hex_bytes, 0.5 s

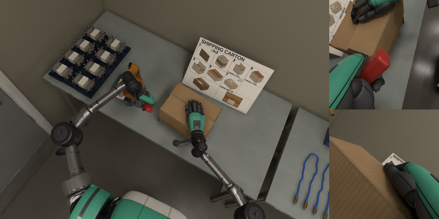R 218 1142 503, -1 77 64, -1 -64 77, 0, tips 39 97 91, 22 111 122, 4 114 124, -13 111 119, -30 106 101. L -19 1079 481, -25 93 -25, -92 -31 -22, 37, tips -23 18 110, 20 -32 76, 5 -36 68, -8 -30 66, -27 -62 112. Base. Camera 2122, 7 91 42, 100 -8 0

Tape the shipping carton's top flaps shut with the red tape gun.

800800800800800800FFF8008008008008008008008008008008008008008008008047B26E79058FD74E8E38418497ED8007F37CE800800800800800800800800800800800800
